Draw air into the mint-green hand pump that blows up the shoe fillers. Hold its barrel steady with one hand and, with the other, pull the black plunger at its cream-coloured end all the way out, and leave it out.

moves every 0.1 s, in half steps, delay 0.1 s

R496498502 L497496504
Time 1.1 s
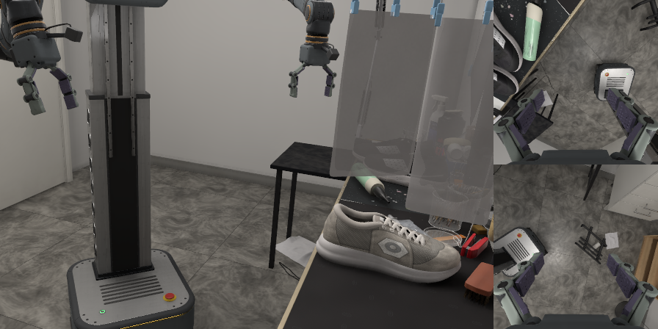C518 R409549471532594486483491402106e355524546 L551551573500600500409500458106e528470648

R496504502 L497502504e498510501
R498516501e502516499 L497514504e498522501
R498532501e502532499 L496530502e498538501
R498548501e502544499 L496546502e496562500
R498560501e501552502 L496558502e490584503
R498560501e501552502 L496558502e490582503
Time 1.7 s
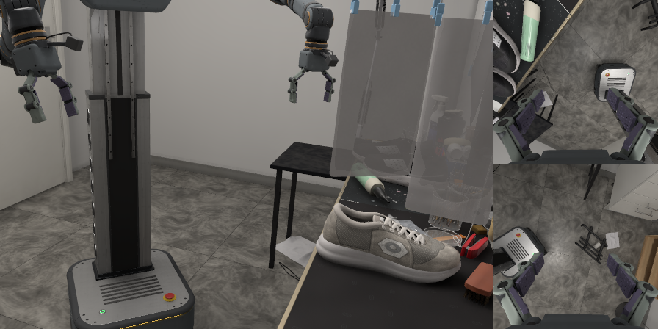C518 R409554471532594486483491402106e356529546 L551556573499600500409500458106e528476648

R496552502e500550500 L496550502e496564500
R496546502e501548497 L497544504e500552500
R496544502e501548497 L497544504e500550500
R498546501e502548499 L496546502e498554501
R498544501e501548497 L496542502e500548500
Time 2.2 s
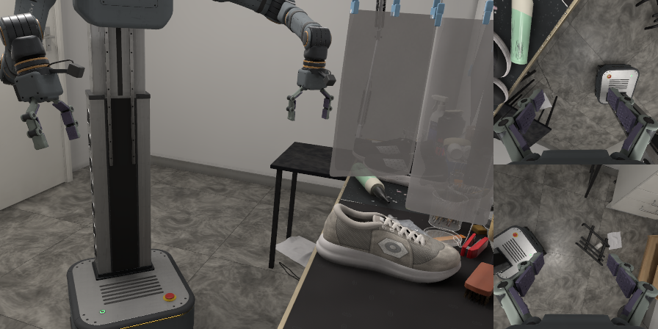C518 R409567471532594486483491402106e355540547 L551569573499600500409500458106e527491648

R498534501e502546495 L496532502e508524498
R498518501e501530493 L497516504e508506498
L499504503e504500498
Le500502500
R496500502
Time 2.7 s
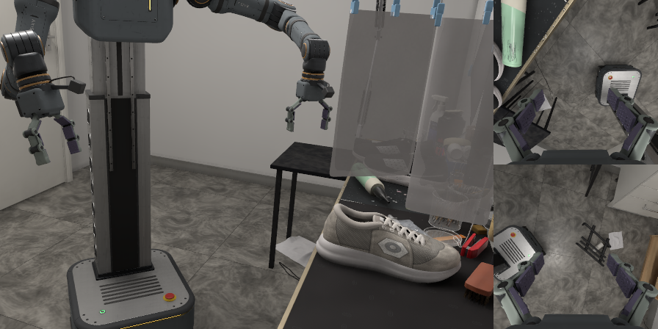C518 R409573471532594486483491402106e356549546 L551576573500600500409500458106e529495648

hold
hold
L520514487493508495468
L545532470487516491500
L569548456479524486500
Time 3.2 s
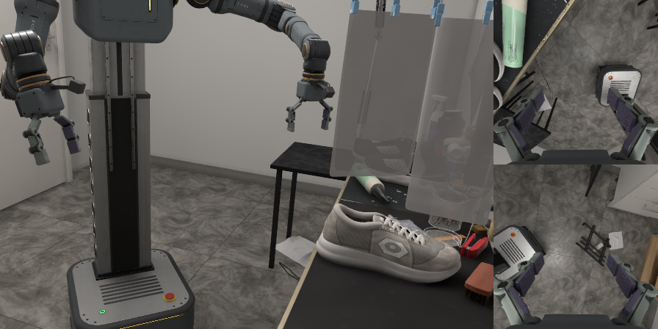C518 R409574471532594486483491402106e356549546 L553577572501600498408500460104e526504648

L584554453477528482500
L598548463473530478500
L604538479470528477500
L608522501466524477500
L607508517463520476500
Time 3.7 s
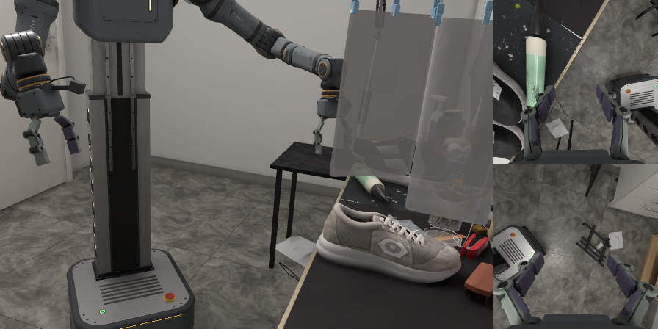C518 R409574470532594486483491402106e356549546 L572587564510598480402505478074e521518642

L599498523462518474500
L587496521463518476500
L567498508466516477500
L549500500472514481500
L528500497482508487500
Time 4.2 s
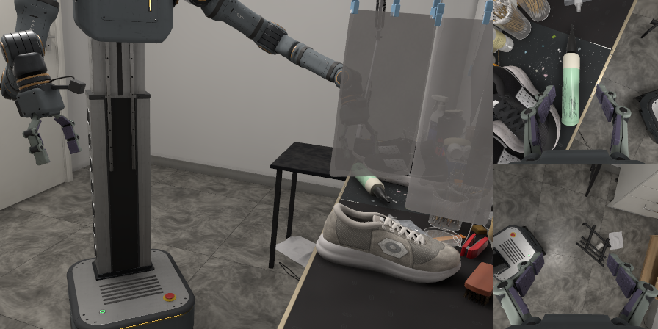C518 R409573471532594486483491402106e355549546 L593589567519586452402517491074e522515645

hold
hold
hold
hold
hold
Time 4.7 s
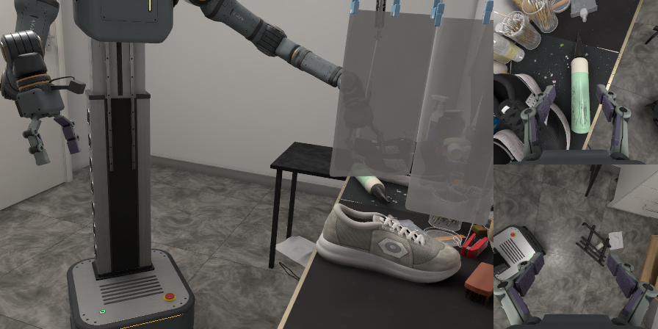C518 R409574471532594486483491402106e356549546 L596590567522580445403522493074e522516644

hold
L496494500
hold
L495494503
hold
hold
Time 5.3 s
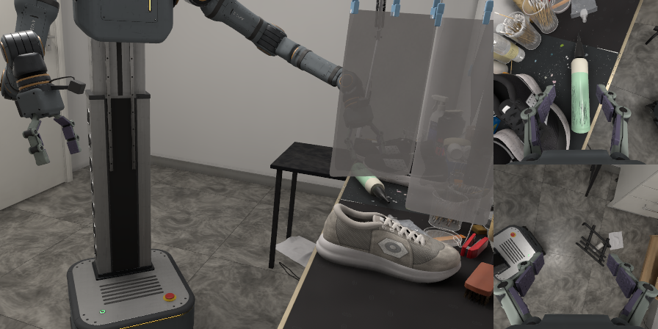C518 R409574471532594486483491402106e355549546 L596589567522580445403522493074e522516644

hold
L500518496499500498500
L503540489
L503556483
L502558481502500499500
L501554484
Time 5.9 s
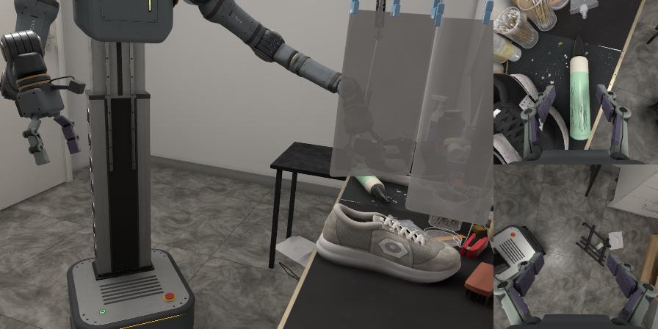C518 R409574471532594486483491402106e356549546 L597597565522580444403522493074e519524636

L500546487
L500534491
L499526494
L498514496
hold
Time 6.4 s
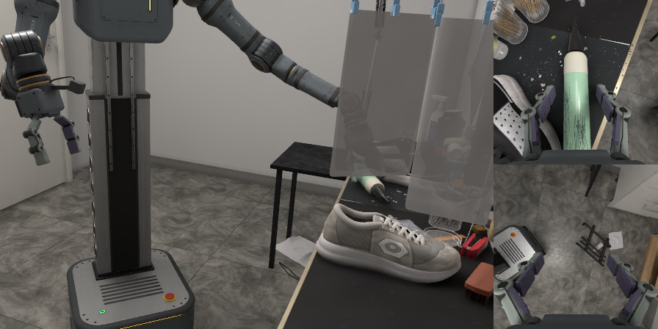C518 R409574471532594486483491402106e355549546 L597606562522580445403522493074e518528627

hold
hold
R498498501500500500460 L498496501499500498460
R497498499500500500460 L498496501499500498460
R497498499500500500460 L498496501500500500460
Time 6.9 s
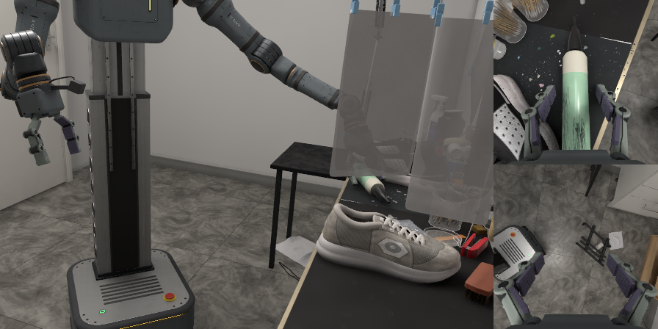C518 R409574471532594486483491402098e356549546 L598607561523580445403523493065e518528627

R498498501500500500462 L496496502500500500460
L496496502500500500460
L496498502500500500490
L496492500500500500490
L490470494500500500490
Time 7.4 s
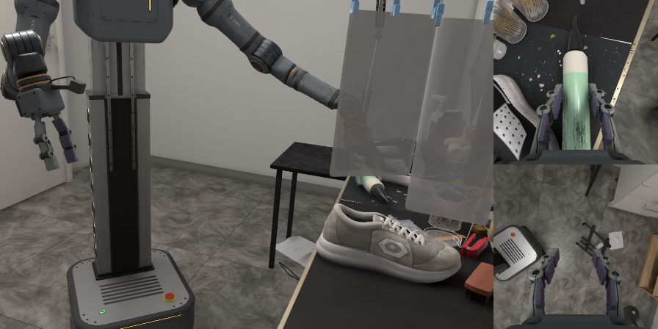C518 R409573471532594486483491402060e356549546 L597607562523580445403523493045e518528627

L481444485500502500500
L459430467499510498500
L431432448499516498500
L409450432499522498500
R496500500 L400470423499526498500
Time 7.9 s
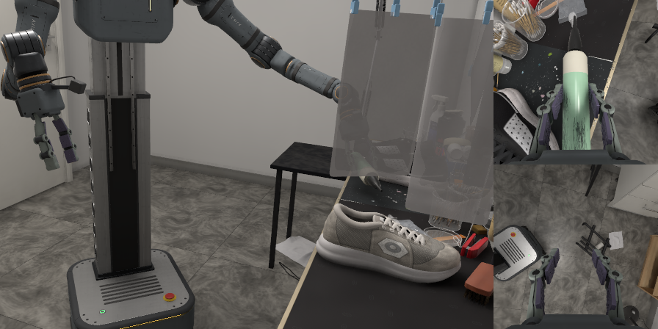C518 R409573471532594486483491402060e356549546 L589595555521580444403524499045e518525636

L397490418498530501500
L396500416497530499500
L396504416497530499500
R503498501499498498500 L396504419499528498500
R527502495495490496500 L397498418498530496500
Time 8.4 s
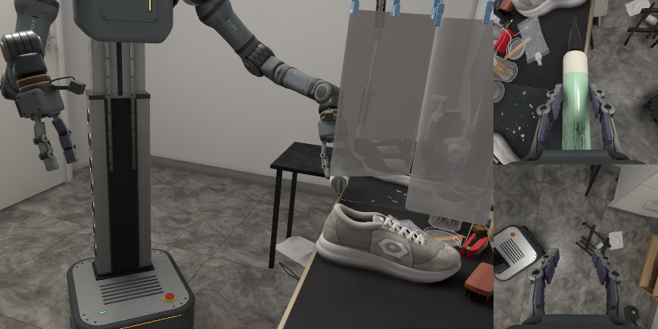C518 R409574470532594486483491402060e356549546 L567594535509580440405525520045e513532634

R559508488492480493500 L397494418498532496500
R587516482488470490500 L397490418496532497500
R604520480486464489500 L399488417496532497500
R613522480483462489500 L400484419498534496500
R615522484482462487500 L398480420498534496500
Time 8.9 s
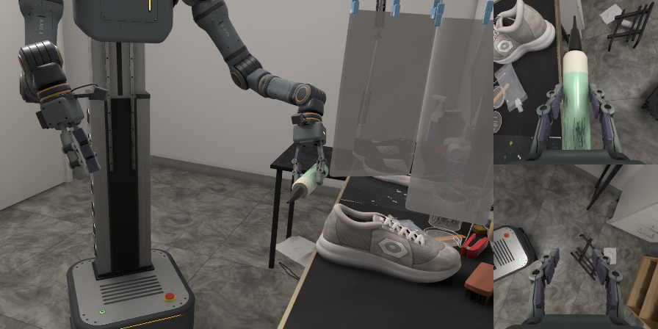C518 R429578467541590486505483402060e372549545 L542593514494579439415529545045e501543618

R612522486482462487500 L396480420498532496500
R606518484482462487500 L396482420496532497500
R597512484483462489500 L398486420496530497500
R591508485485460488500 L398488420496530497500
R583508487485460488500 L399490421498528496500
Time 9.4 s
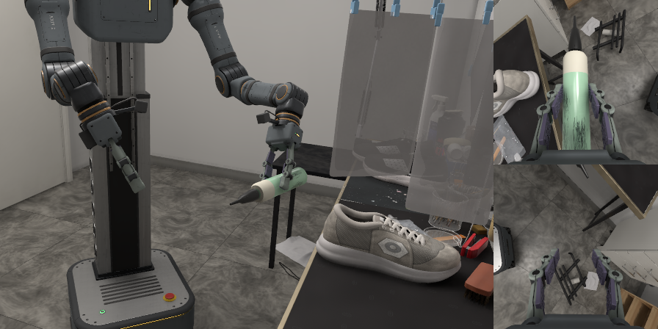C518 R453582463553584491532470410060e386543541 L519590495481578440430532564045e490546600

R577508488485462488500 L403492424498526496500
R568512492486464489500 L412494433497524499500
R563516495486470489500 L423496441497520499500
R556524500490480494500 L436496454497516499500
R551530503494490496500 L448496464497512499500
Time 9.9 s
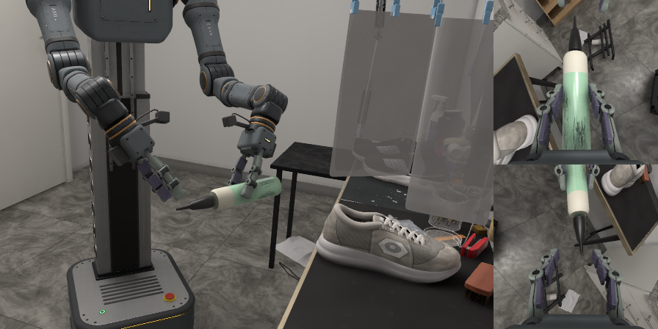C518 R468586461561579497551459424060e392536534 L501590480472578443442534574045e481544587

R539530507 L467496479497508499500
R528524506
R514514506
hold
hold
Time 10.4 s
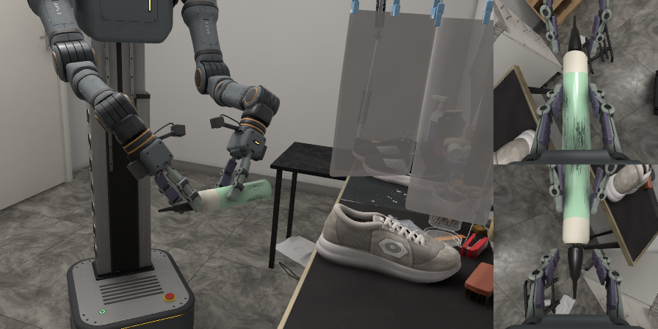C518 R476591461562579498552457426060e397530530 L496590476470577444446535576045e478543582

hold
hold
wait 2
R496494505 L502498504
hold
hold
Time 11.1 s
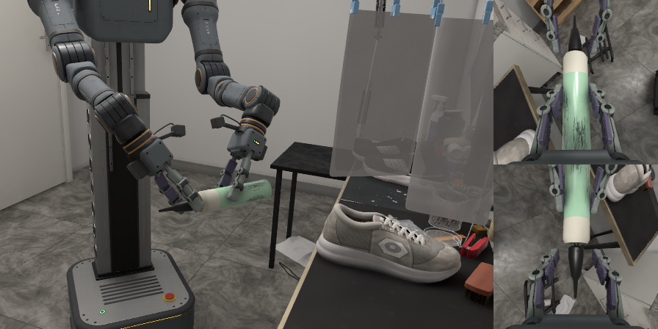C518 R476591462562579498552457426060e397531531 L496590476470577444446535576045e479543583

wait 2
R499496503500500500460
R499496503500500500460
R497496504500500500460
R496498502499500498460
R496498502499500498460
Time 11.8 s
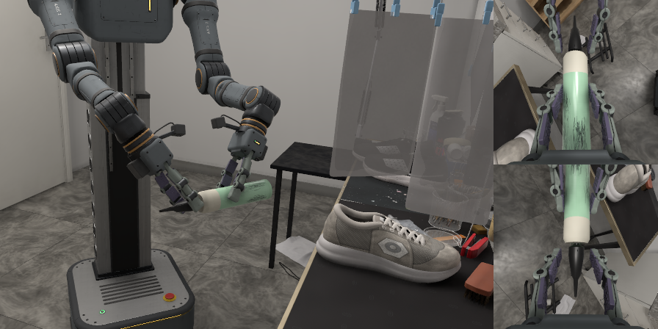C518 R476591462561579498552457426040e397531531 L496590476470577444446535576045e479543583

R498498501500500500467
hold
hold
R487496497
R470496486
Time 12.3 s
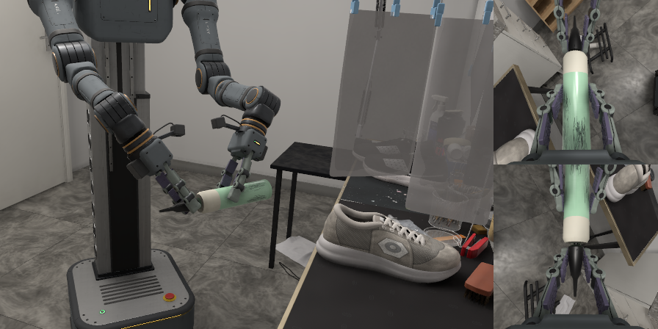C518 R476591462562579498552457426025e397531531 L496590476470577444446534577045e479542582

R450498472
R437498460
R430498455
R428498456
R433498458
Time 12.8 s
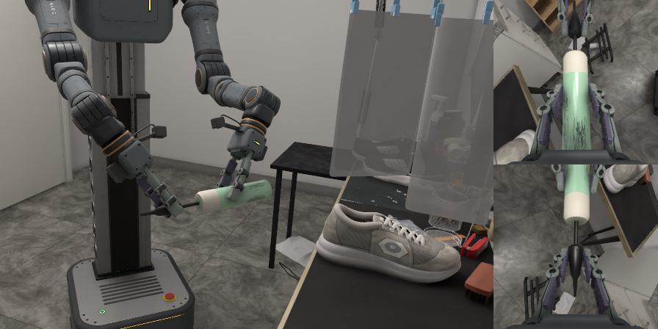C518 R466591455562578498552457426025e392530526 L496590476470577444446534577045e479542582

R441496463
R448496468
R455496474
R466498482
R475498486
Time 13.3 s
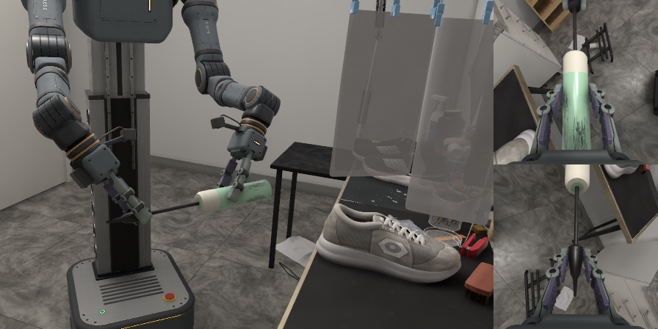C518 R453591446562578498552457426025e386526520 L496590476470577444446535577045e479542582

R483496493
hold
hold
hold
R498496505500500500500
hold
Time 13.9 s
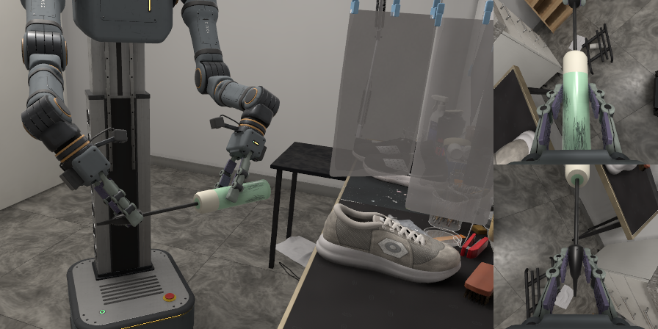C518 R451591444562578498552457426025e385525518 L495590476470577444446535577045e478542582

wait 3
R497496504
hold
hold
R497496504
R497496504500500500535
hold
hold
